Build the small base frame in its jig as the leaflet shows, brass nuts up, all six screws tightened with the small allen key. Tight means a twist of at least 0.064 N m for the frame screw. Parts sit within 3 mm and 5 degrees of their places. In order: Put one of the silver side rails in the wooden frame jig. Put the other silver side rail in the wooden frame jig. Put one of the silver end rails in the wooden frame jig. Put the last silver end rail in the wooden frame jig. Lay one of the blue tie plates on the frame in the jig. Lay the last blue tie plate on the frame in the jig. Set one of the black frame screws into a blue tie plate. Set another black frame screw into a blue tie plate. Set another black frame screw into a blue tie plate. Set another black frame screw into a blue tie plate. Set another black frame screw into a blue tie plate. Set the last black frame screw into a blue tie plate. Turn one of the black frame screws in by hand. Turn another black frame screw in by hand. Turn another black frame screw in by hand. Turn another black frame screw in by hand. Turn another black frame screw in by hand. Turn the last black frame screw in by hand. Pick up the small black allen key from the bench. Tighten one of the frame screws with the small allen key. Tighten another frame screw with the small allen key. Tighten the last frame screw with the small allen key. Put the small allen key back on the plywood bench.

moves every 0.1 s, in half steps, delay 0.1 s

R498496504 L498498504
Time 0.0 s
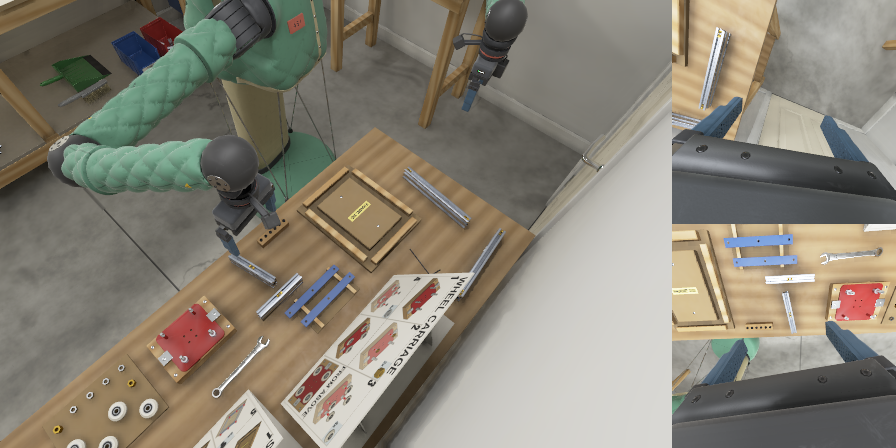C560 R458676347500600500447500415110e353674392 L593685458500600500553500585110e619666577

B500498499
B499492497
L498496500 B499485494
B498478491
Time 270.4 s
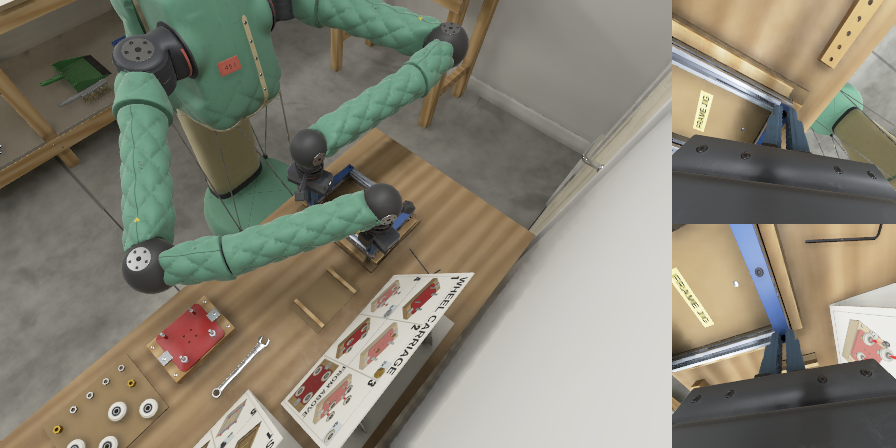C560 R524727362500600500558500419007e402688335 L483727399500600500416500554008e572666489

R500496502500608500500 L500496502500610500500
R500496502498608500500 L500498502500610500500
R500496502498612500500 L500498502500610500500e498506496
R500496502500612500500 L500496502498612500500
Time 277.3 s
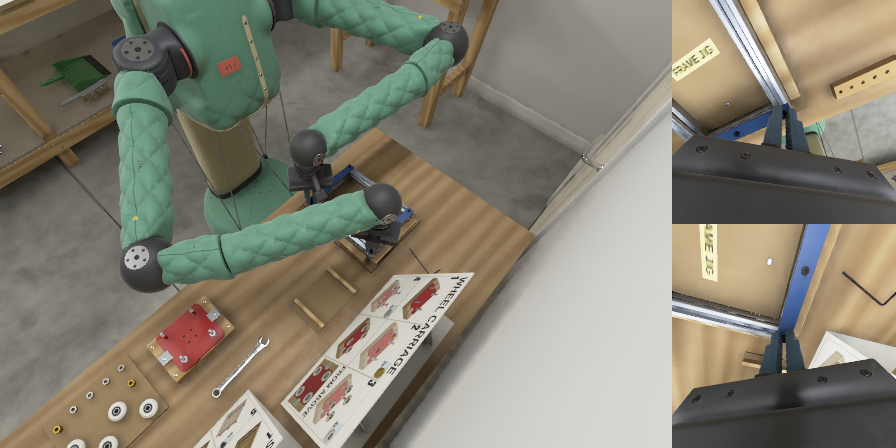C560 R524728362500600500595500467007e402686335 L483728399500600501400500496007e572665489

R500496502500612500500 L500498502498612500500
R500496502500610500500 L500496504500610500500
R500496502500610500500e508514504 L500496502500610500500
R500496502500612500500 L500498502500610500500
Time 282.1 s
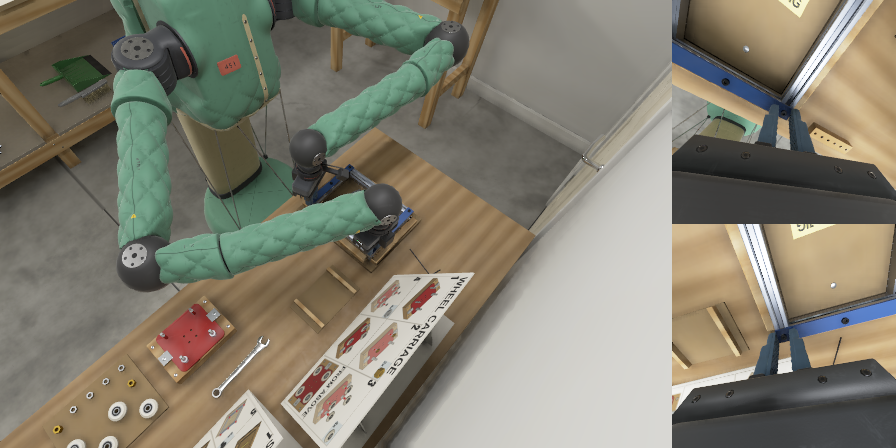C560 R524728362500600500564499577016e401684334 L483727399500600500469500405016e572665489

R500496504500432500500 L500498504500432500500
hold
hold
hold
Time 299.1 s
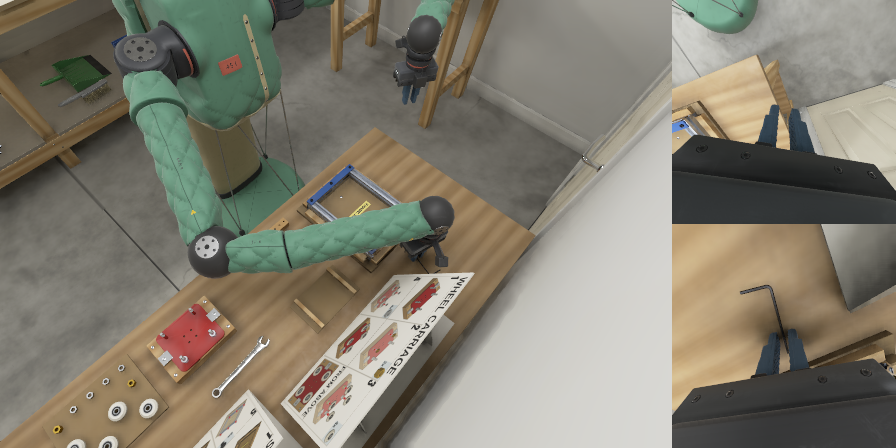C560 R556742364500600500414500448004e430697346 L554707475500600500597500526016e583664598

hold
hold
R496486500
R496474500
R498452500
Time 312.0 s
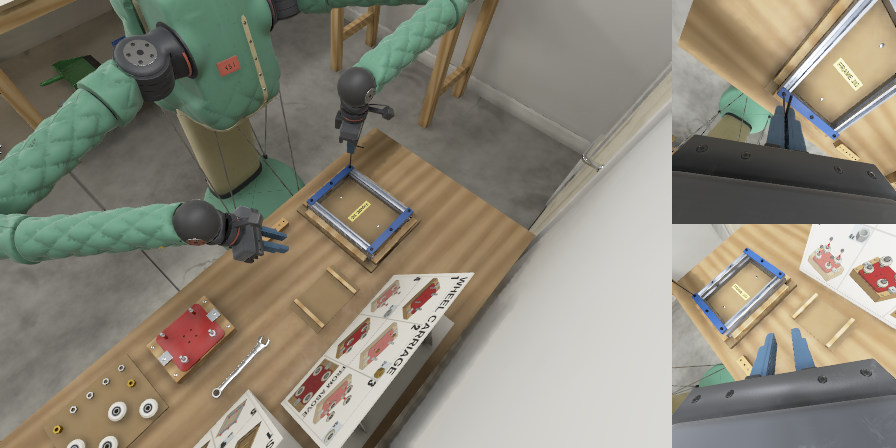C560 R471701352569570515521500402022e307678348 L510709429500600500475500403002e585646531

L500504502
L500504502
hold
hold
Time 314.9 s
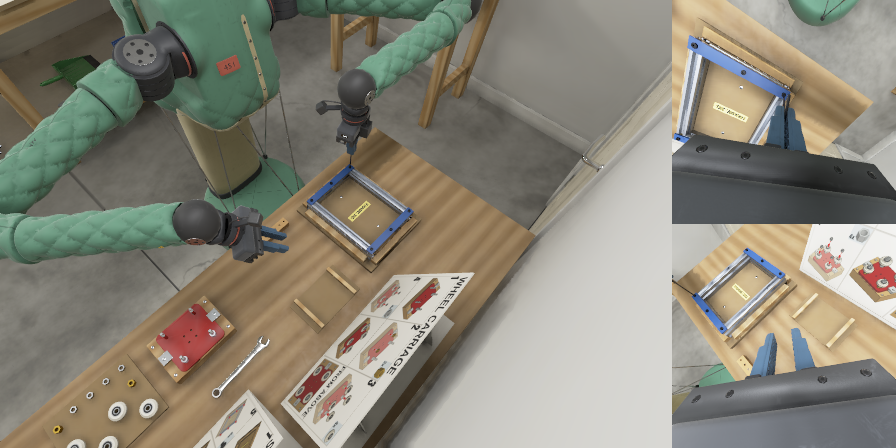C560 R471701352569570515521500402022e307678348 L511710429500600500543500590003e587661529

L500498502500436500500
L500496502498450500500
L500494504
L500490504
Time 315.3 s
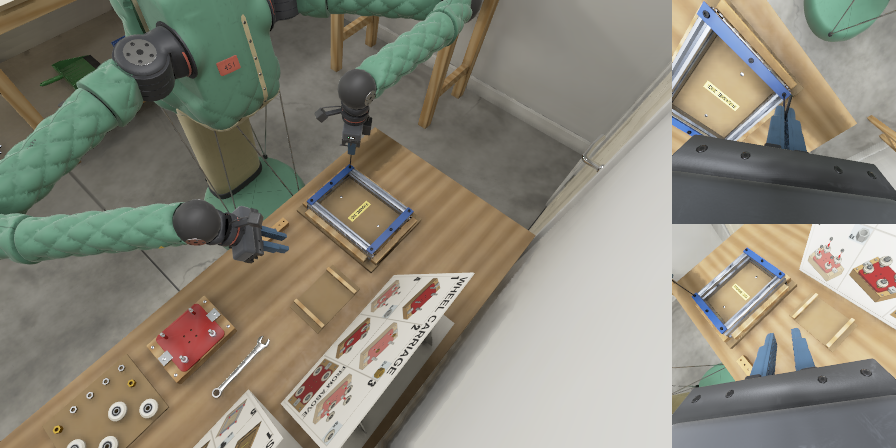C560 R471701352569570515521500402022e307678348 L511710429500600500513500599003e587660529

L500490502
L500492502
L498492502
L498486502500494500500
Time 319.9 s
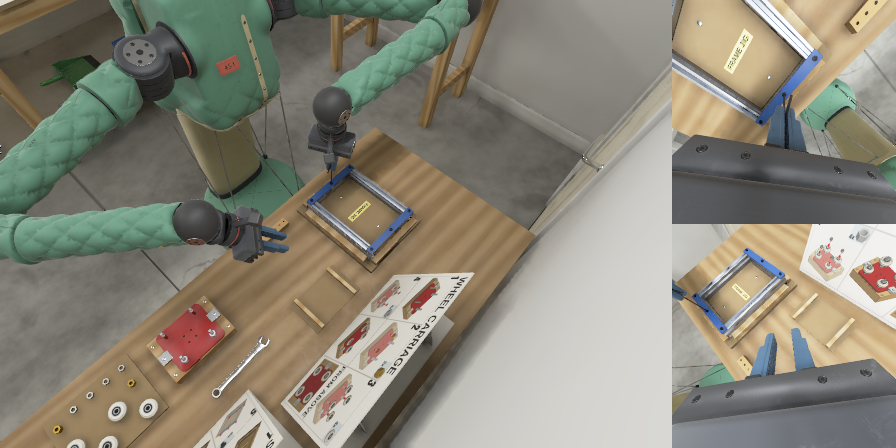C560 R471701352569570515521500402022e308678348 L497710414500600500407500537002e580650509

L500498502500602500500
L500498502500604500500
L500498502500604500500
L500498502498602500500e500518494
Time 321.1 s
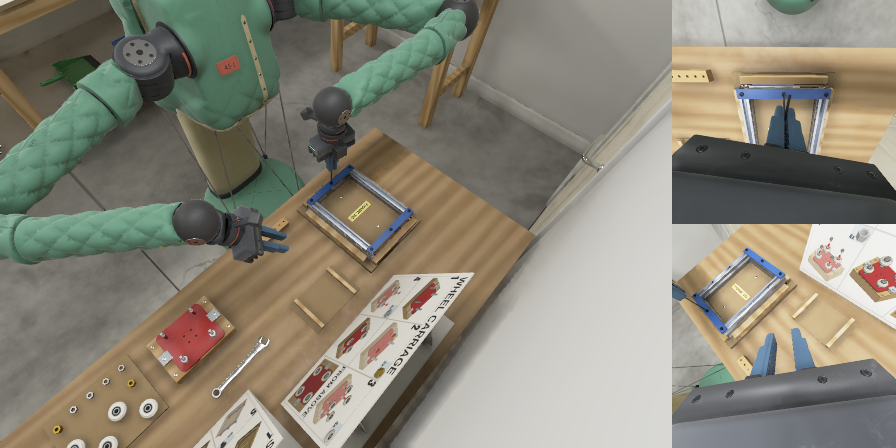C560 R471701352569570515521500402022e308678348 L497710414500600500587500549003e581660508

L498498502498564500500
L500498502498524500500
L500498502
hold
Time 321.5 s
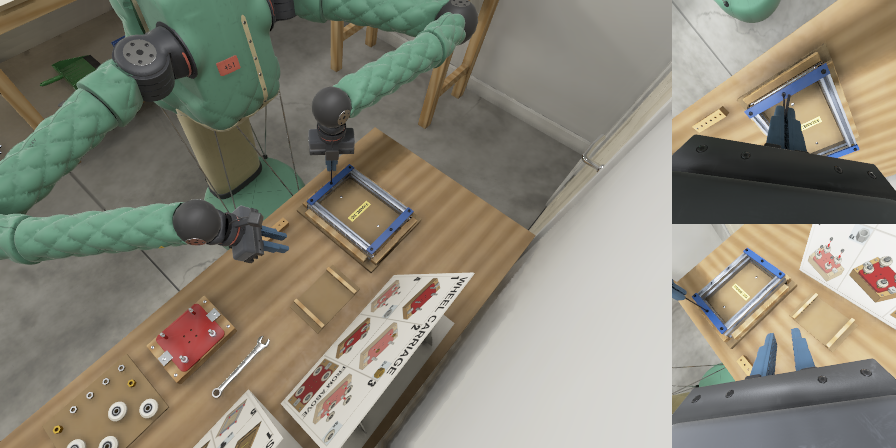C560 R471701352569570515521500402022e308678348 L497710414501600500600499505003e581662508

hold
L500498502498466502500
L500498502498436502500e500498500
L500496502500450500500
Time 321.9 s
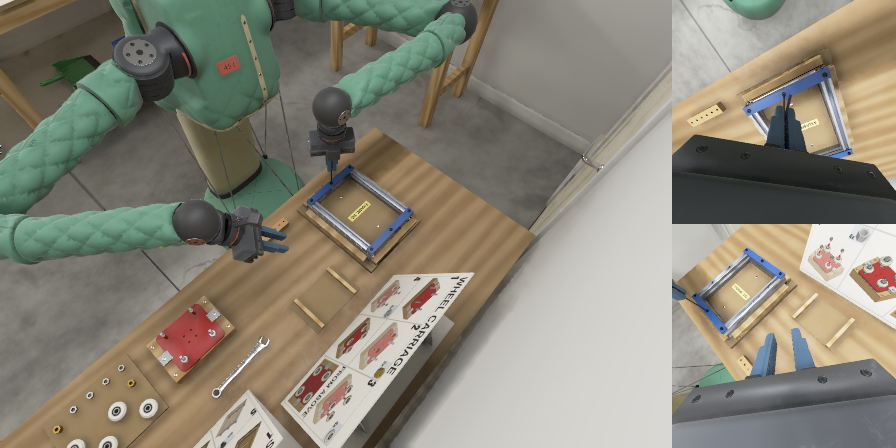C560 R471701352569570515521500402022e308678348 L497710414500600500598500520003e581662508

L500494502
L500490502
L500490504498500500500
L500490504
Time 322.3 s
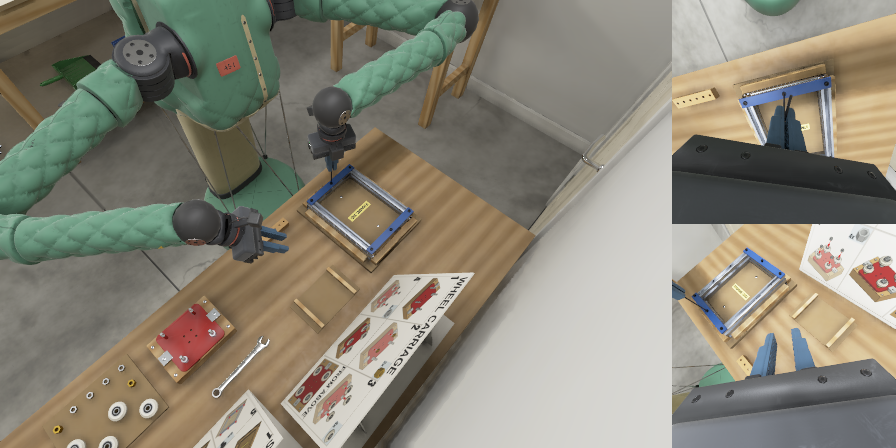C560 R471701352569570515521500402022e308678348 L497709414500600500594500535003e580660508

L498490504498498500500
L498486502500494500500
L498484500500488500500
L494484496500468500500
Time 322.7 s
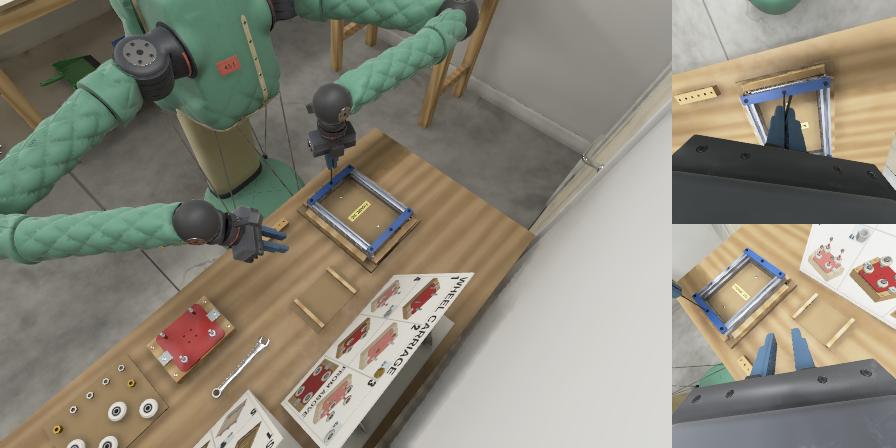C560 R471701352569570515521500402022e308678348 L497707414500600500593500538003e581659508

L492484494500446500500
L487488491500424500500e491482480
L485492489500406500500
L483494485500396500500
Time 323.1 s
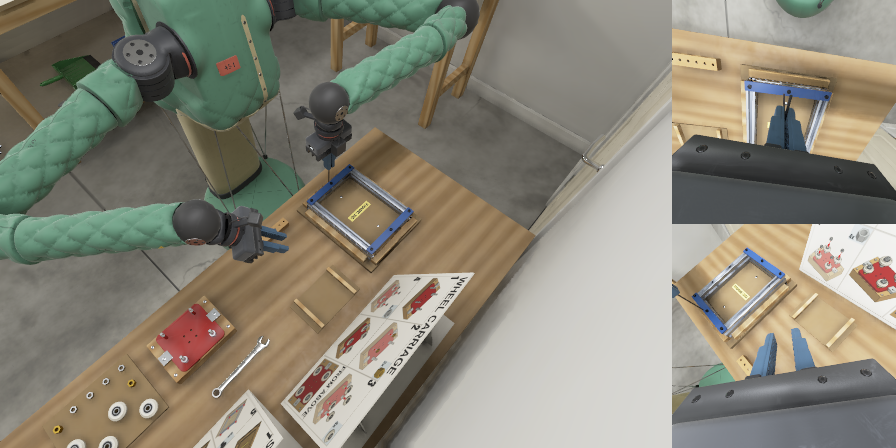C560 R471701352569570515521500402022e307678348 L495705412500600500568500573003e579656506

L483494485498392500500
L483494485498392500500e485482473
L483494487498394500500e485478475
L483494487500394502500e485480475
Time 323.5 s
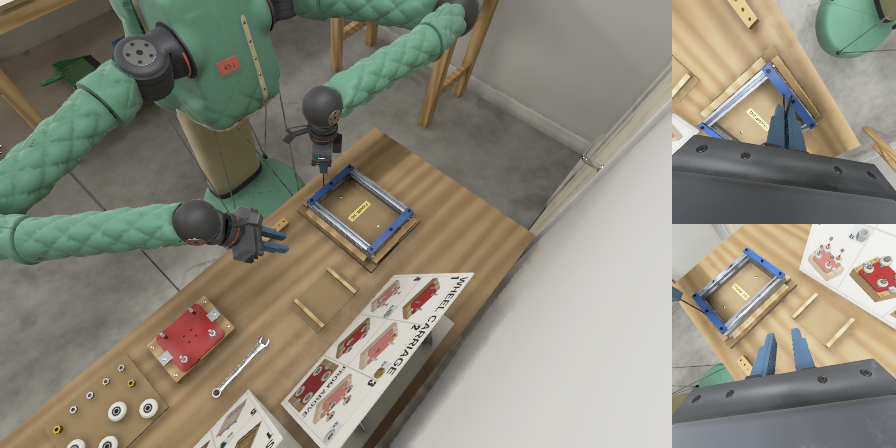C560 R471701352569570515521500402022e308678348 L492704408500600500497500600003e577651502

L483494487500392502500
L483492485498394500500
L481494485498392498500
L483494487500394500500e481476473
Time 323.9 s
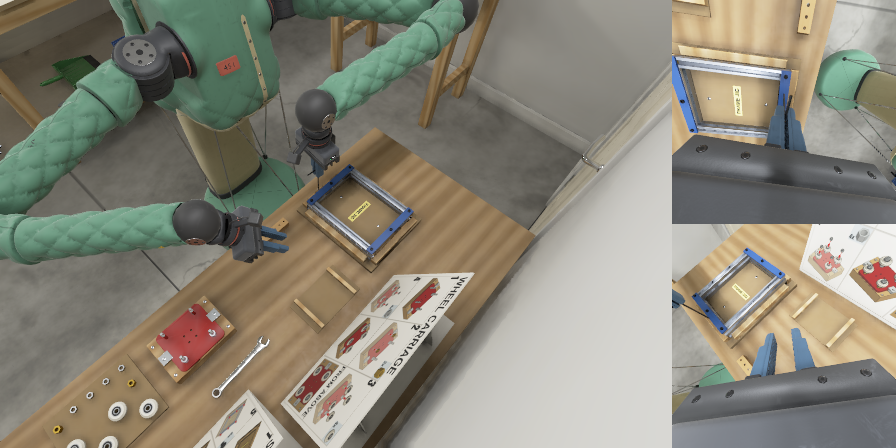C560 R471701352569570515521500402022e308678348 L488703404500600500427500568003e574646498

L485494487500396500500e481474475
L485494487498400500500e483476479
L485498489498412500500e485486479
L490498493500432500500e487490481
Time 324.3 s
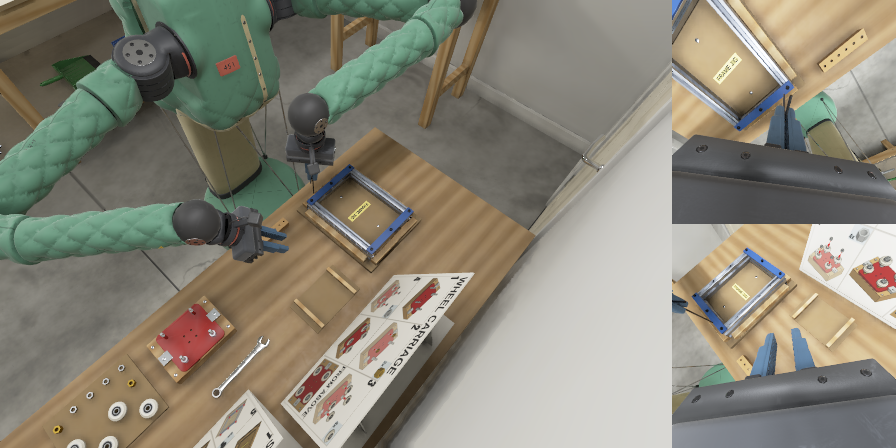C560 R471701352569570515521500402022e308678348 L485703401500600500400500502003e570640494

L494504496500458500500e491498484
L496506500500478500500
L498506502
hold
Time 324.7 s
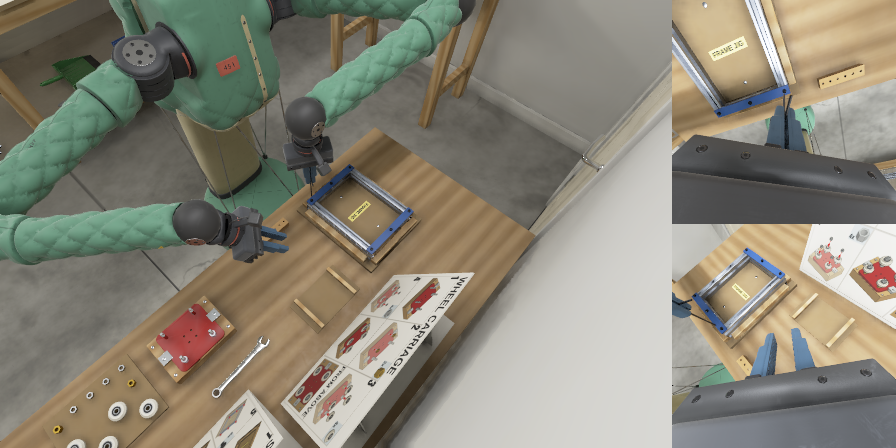C560 R471701352569570515521500402022e308678348 L483704400500600500403500474003e569637492

L500502504
hold
hold
hold
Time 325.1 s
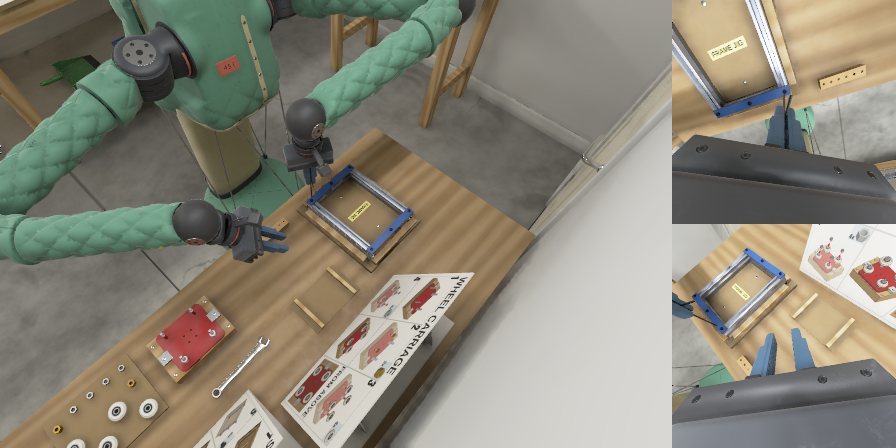C560 R471701352569570515521500402022e308678348 L483705400500600500403500474003e569638492

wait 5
L498504502
L498510502
L498514504
L498512504
L500508504
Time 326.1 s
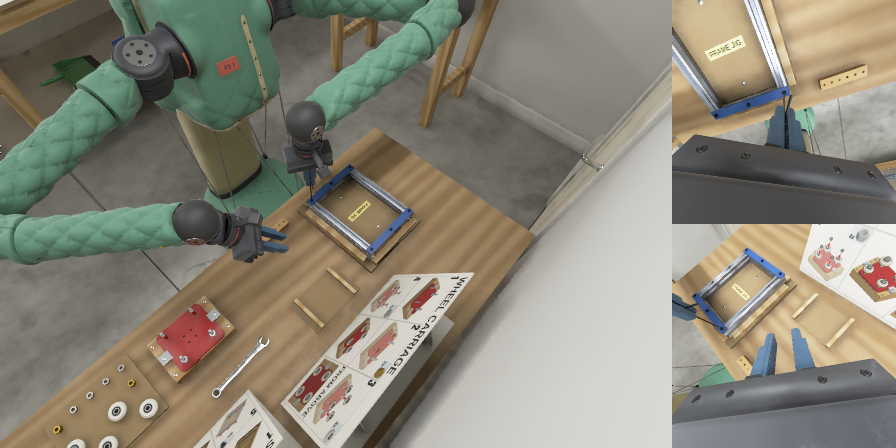C560 R471701352569570515521500402022e308678348 L483707400500600500403500474003e569639492

L500504502
L500504502
L498504504
hold
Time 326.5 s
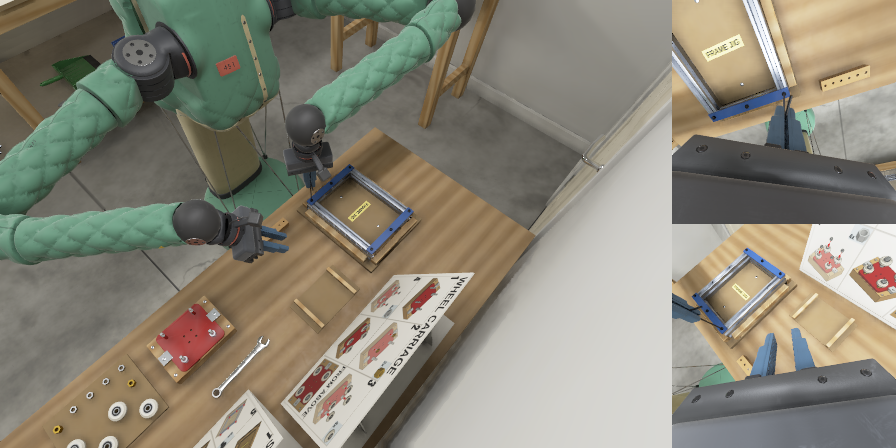C560 R471701352569570515521500402022e308678348 L483709400500600500403500474003e569640491

hold
L500498502
hold
L500498502500506500500
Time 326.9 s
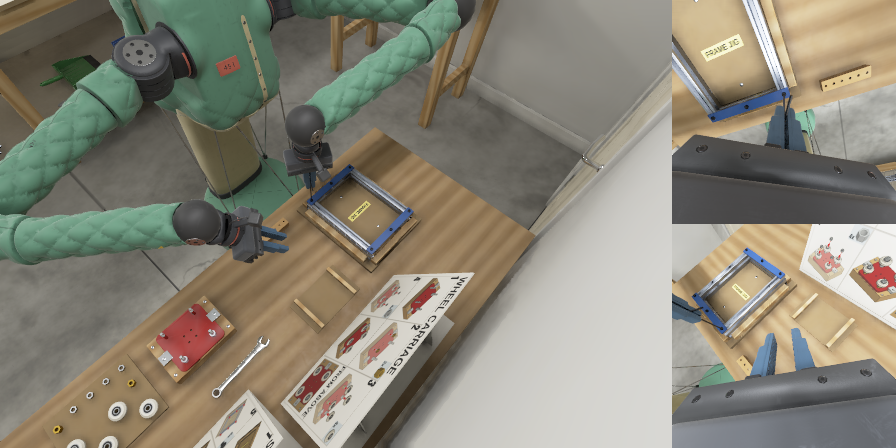C560 R471701352569570515521500402022e308678348 L483710400500600500403500474003e569640491

L500498504500540500500
L500498504500578500500
L502498504500598502500
L502498502500604502500e504528494
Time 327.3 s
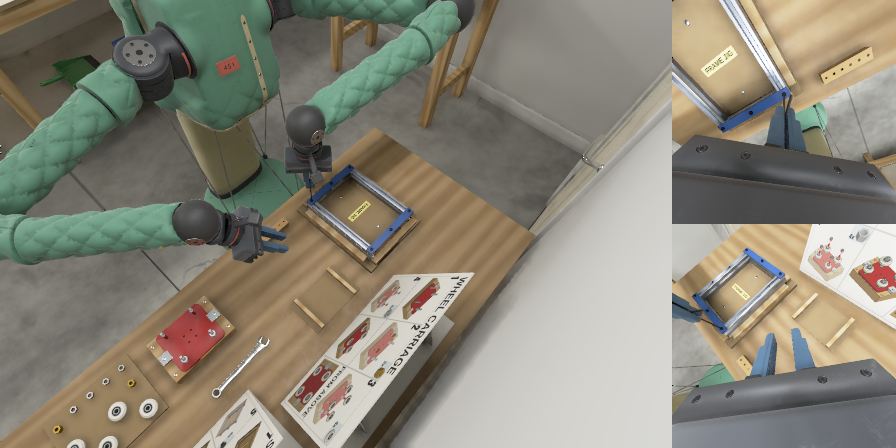C560 R471701352569570515521500402022e308678348 L483710400501600500400501502003e570643491

L502498502500602500500
L500498502498602500500
L500498502500604500500
L500498502500602500500
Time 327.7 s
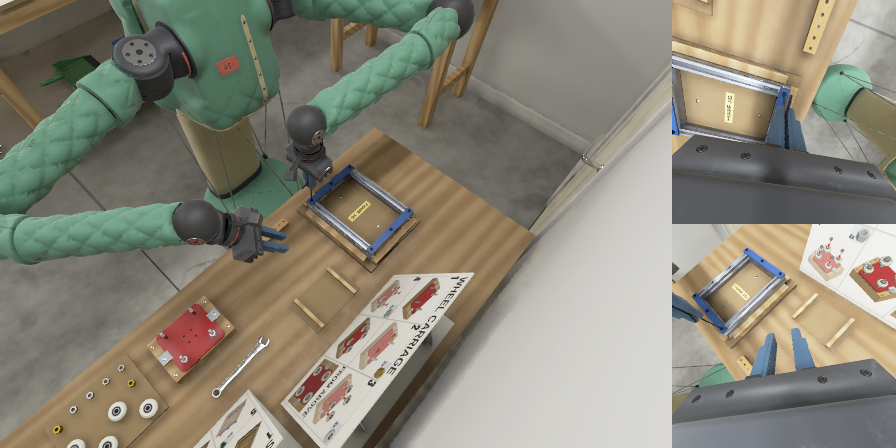C560 R471701352569570515521500402022e308678348 L484710400500600500429500570003e571647491

L500498502500604500500
L500498502498604500500e502524496
L500498500500602500500
L500498500500602500500
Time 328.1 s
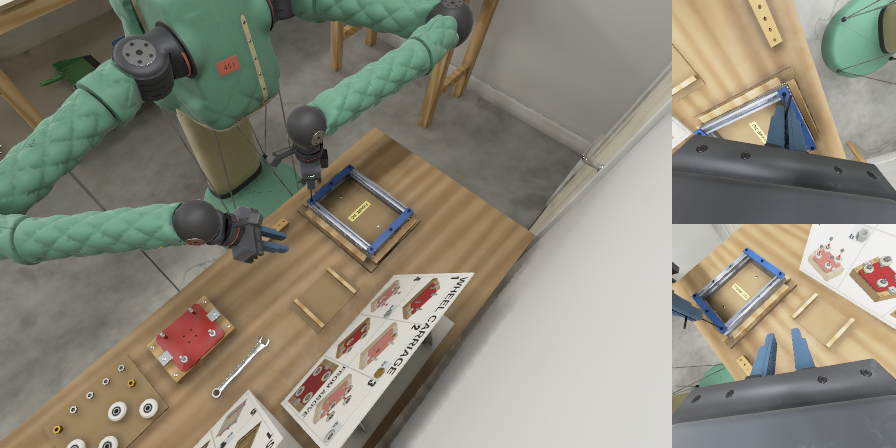C560 R471701352569570515521500402022e308678348 L484710399500600500495500600003e571652490

L500498500500604500500
L500498500500604502500e500524492
L500498500500604502500
L498498500498606500500
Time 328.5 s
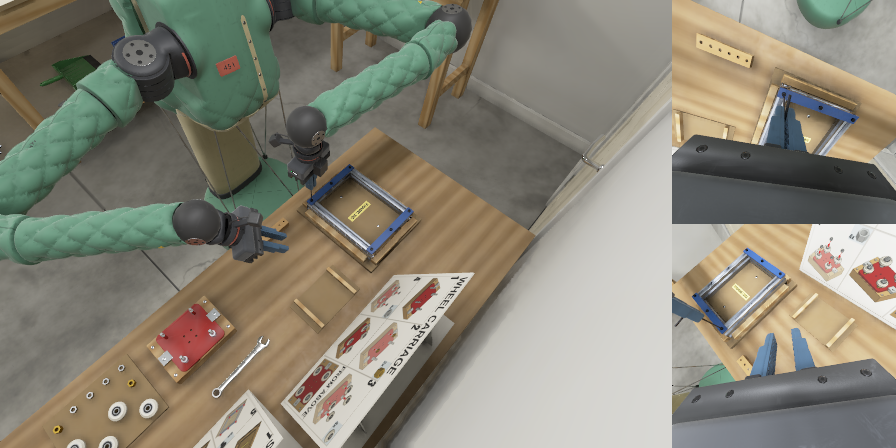C560 R471701352569570515521500402022e308678348 L484710399500600500564499577003e571655490

L498498500498604500500
L498498500500596500500e498516492
L498498500500564502500
hold
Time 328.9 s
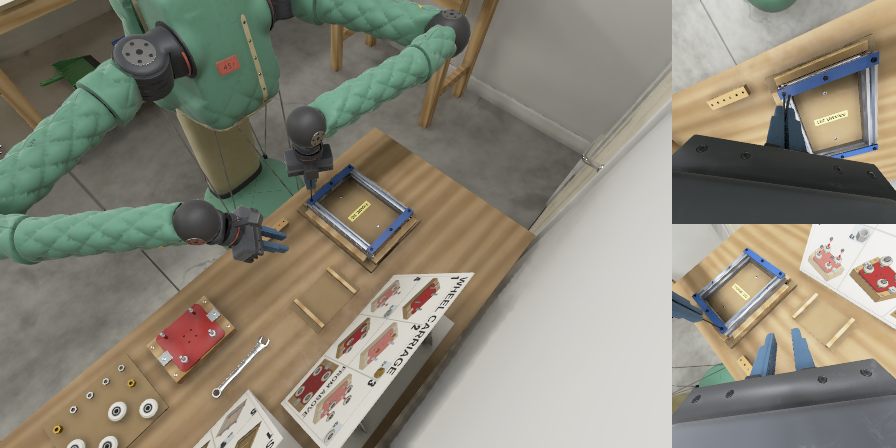C560 R471701352569570515521500402022e308678348 L484710399501600500599499514003e571658489

hold
hold
hold
L500498502498466500500
L500498502498436500500
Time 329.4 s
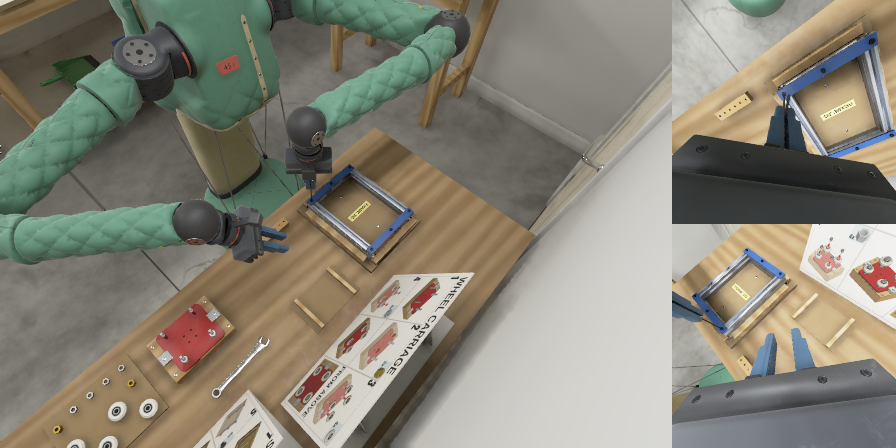C560 R471701352569570515521500402022e308678348 L483710399500600500600500504003e571658489

L500496502500448500500
L500492502500478500500
L500490502
L500490504
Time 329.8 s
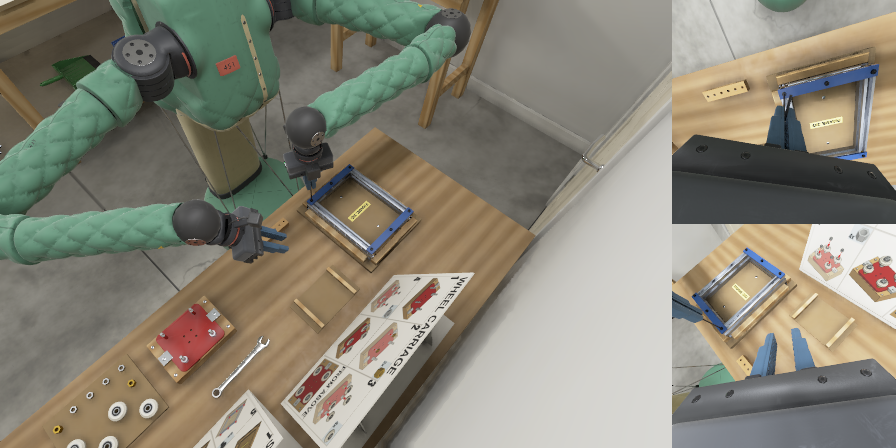C560 R471701352569570515521500402022e308678348 L483710399500600501594499534003e571657489

L500490504
L500490502
L502486500500494500500
L504484498500486500500
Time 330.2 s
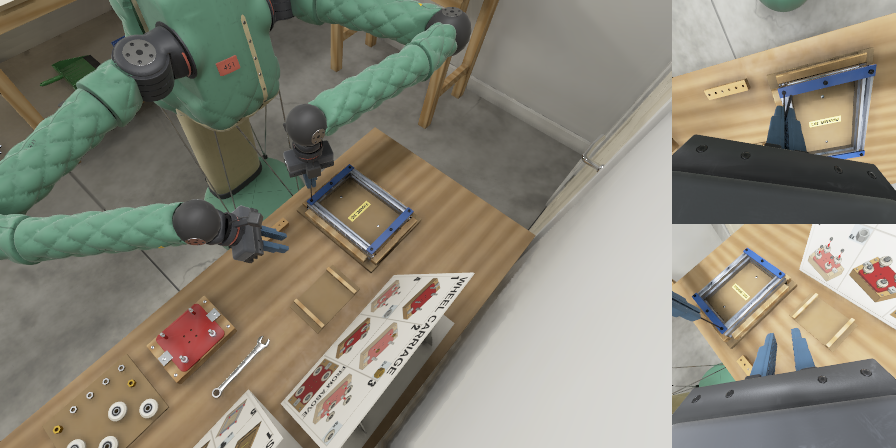C560 R471701352569570515521500402022e308678348 L484708399500600500594500535003e571657489

L512482493498466500500
L519482485498442500500e496488496
L529486478500418500500e496484496
L535488472500402500500e496484496
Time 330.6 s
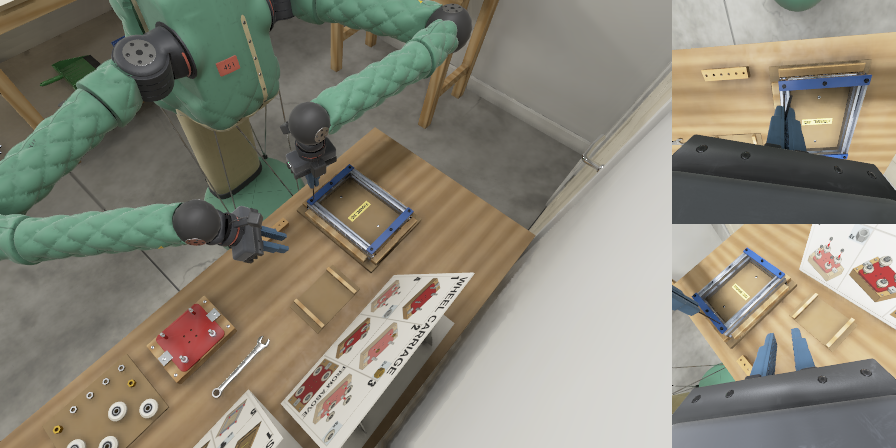C560 R471701352569570515521500402022e308678348 L486705397500600500583500556003e571654490

L536490468500394500500e494488492
L538492468498390500500e494490492
L538492468498390500500e494488492
L536490470498392500500e491486490
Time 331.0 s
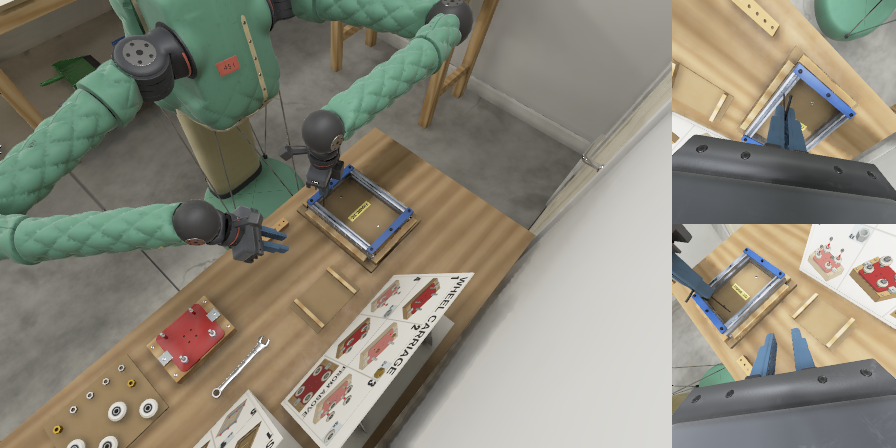C560 R471701352569570515521500402022e308678348 L494704389500600500521500598003e570650490

L538490470500388500500e489486487
L538492468500388500500e489486487
L538492468498390500500
L536496468498392498500
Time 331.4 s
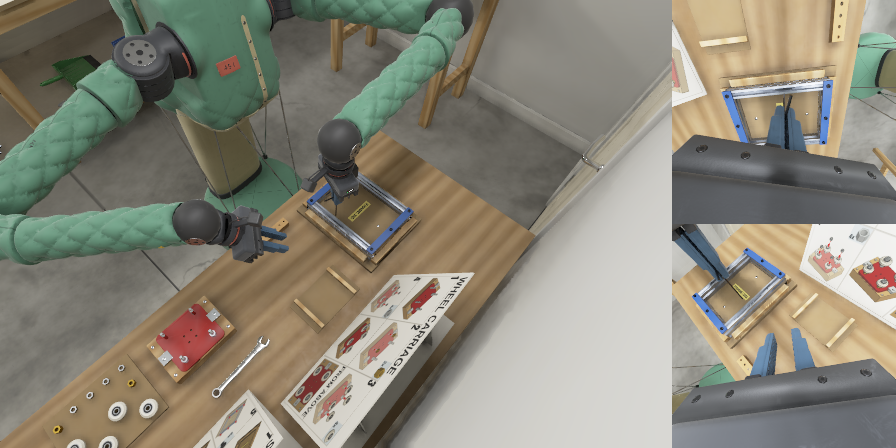C560 R471701352569570515521500402022e308678348 L502702382500600500444499583003e569645489

L538496468500390498500
L538496468500388500500
L538498470498390500500
L538498470498388500500e483486477
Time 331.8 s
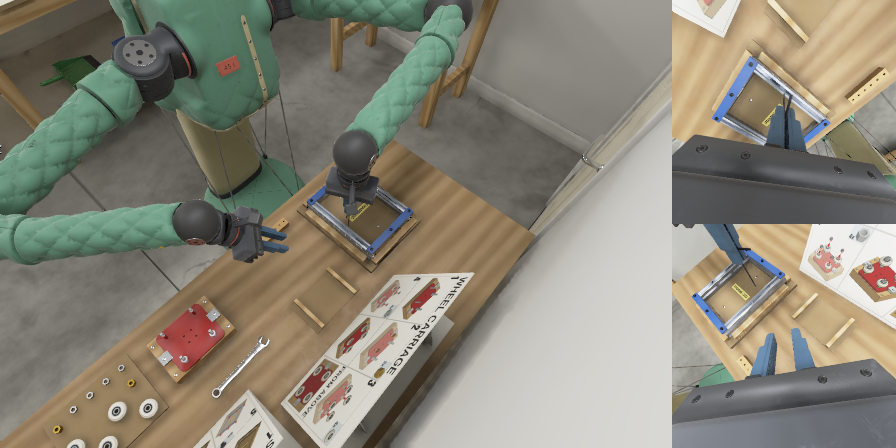C560 R471701352569570515521500402022e308678348 L510702375500600500402500518003e568642488

L536498468500390500500
L536498470500392500500
L536500470500396498500
L533500474500410498500
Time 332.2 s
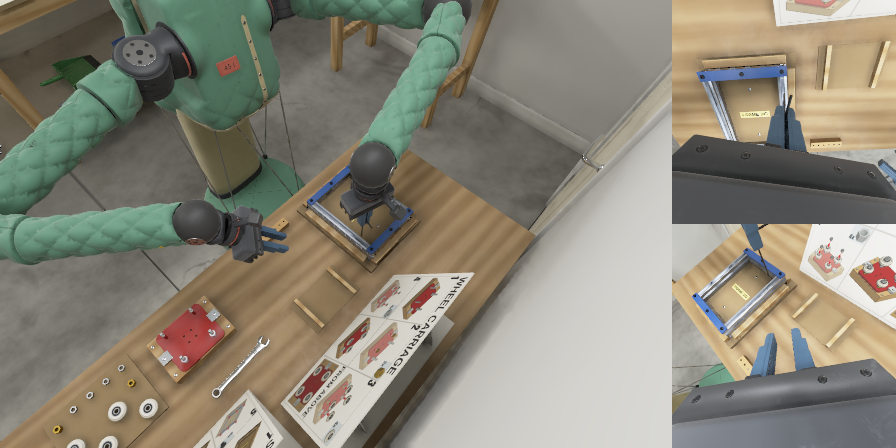C560 R471701352569570515521500402022e308678348 L518703367500600500420500440003e565639485

L523502481500430500500
L515504489498452500500
L508504498498476500500
L502504502
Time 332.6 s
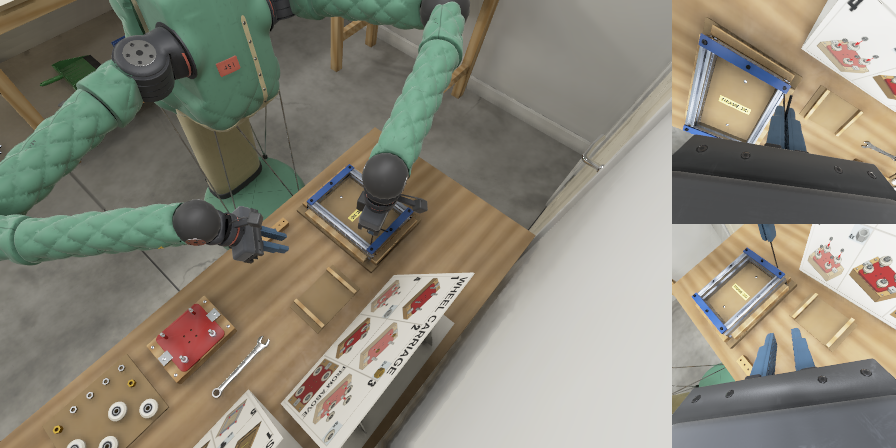C560 R471701352569570515521500402022e308678348 L523704362500600500460500408003e563637483

L500504504500498500500
L500502502
hold
hold
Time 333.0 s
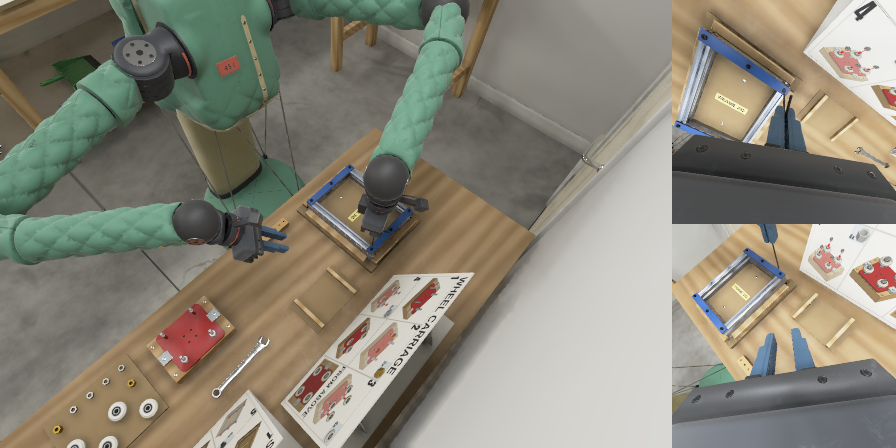C560 R471701352569570515521500402022e308678348 L523705362500600500464500407003e563638483

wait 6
L500504504
L500510504
L502514504
L500512504
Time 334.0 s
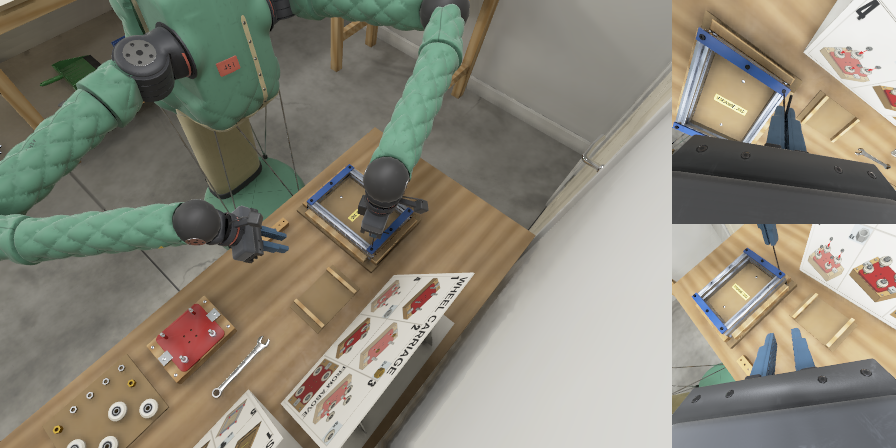C560 R471701352569570515521500402022e308678348 L523707362500600500464500407002e563639483

L500508504
L500506504
L500504504
L498502504
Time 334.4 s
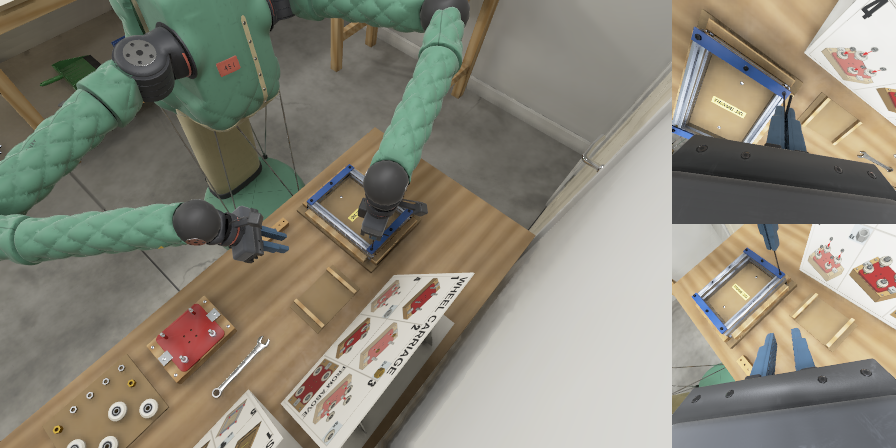C560 R471701352569570515521500402022e308678348 L524709362500600500464500407002e564640483

L500500502
hold
hold
hold
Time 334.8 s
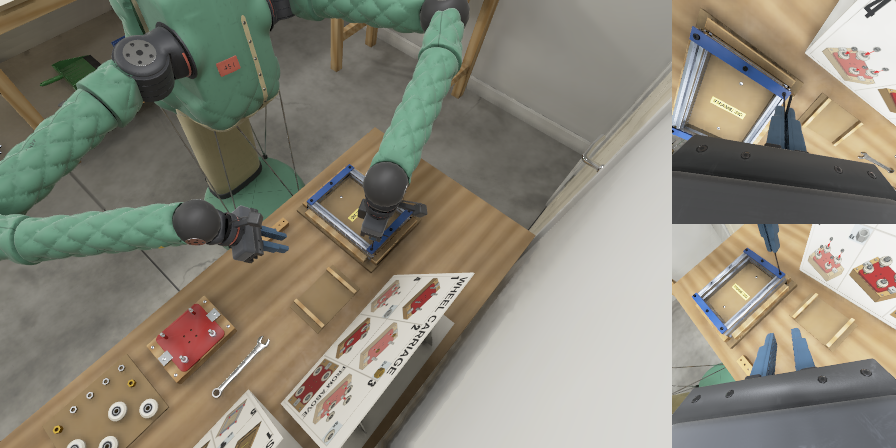C560 R471701352569570515521500402022e308678348 L524710362500600500464500407002e564640482

L500498504500546498500
L500498506500594498500e497520488
L500498506500614500500
L502498504500616500500
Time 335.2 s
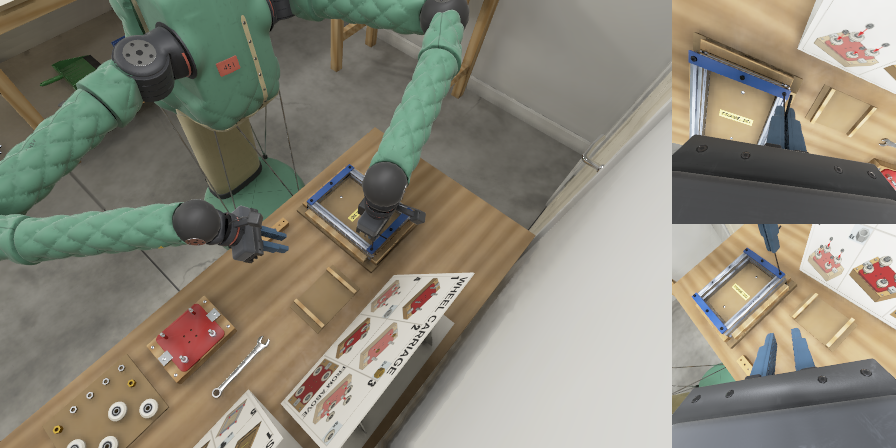C560 R471701352569570515521500402022e308678348 L524710362500600500437500422003e564642483

L502498504500614500500
L502498504500616500500
L502498504500614500500
L502498504500614500500
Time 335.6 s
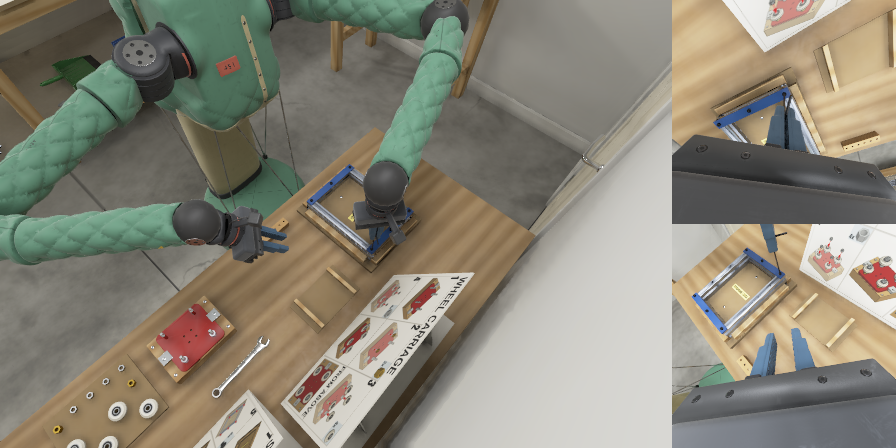C560 R471701352569570515521500402022e308678348 L524710363500600500400500496003e565646483

L502498504500616500500e497526488
L502498502500616500500
L502498502500614500500
L502498502500616500500
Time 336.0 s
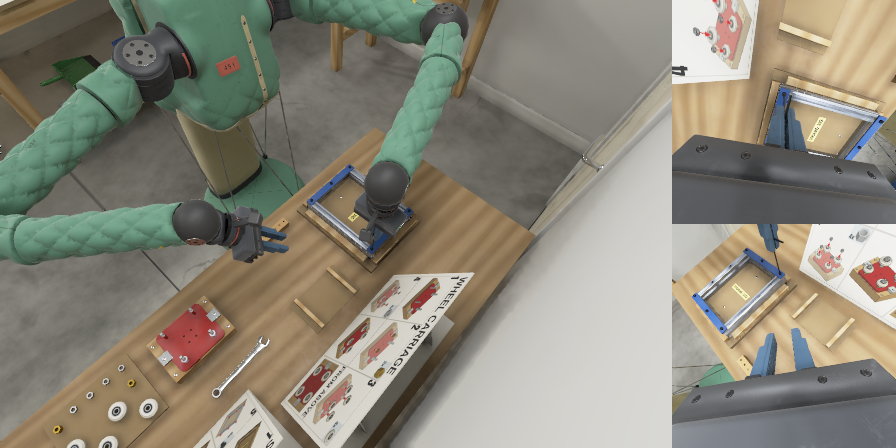C560 R471701352569570515521500402022e308678348 L524710362500600500429500571003e566650483

L500498502498614500500e495518488
L500498502498616500500
L500498500498616500500
L500498500500610500500
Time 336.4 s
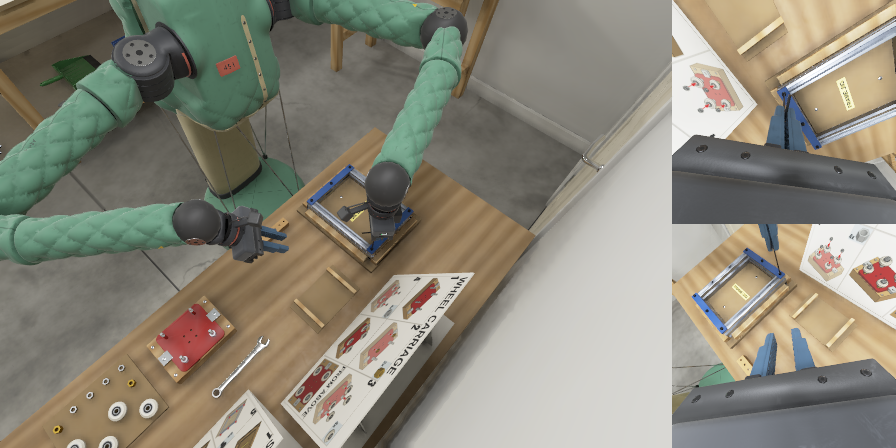C560 R471701352569570515521500402022e308678348 L524710362500600500504500600003e567653483

L500498502500570500500
L500498502498526500500
hold
hold
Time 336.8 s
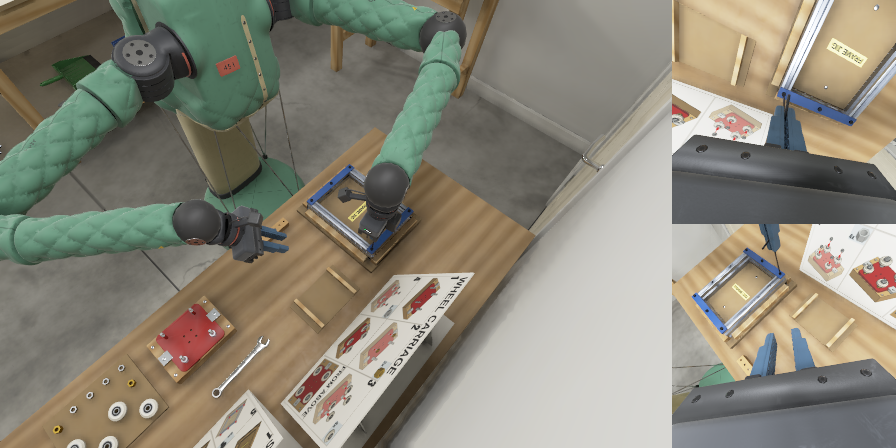C560 R471701352569570515521500402022e308678348 L524710362500600501553499585003e566655482

hold
L502498504498466500500
L502496504498436500500
L502494504500448500500
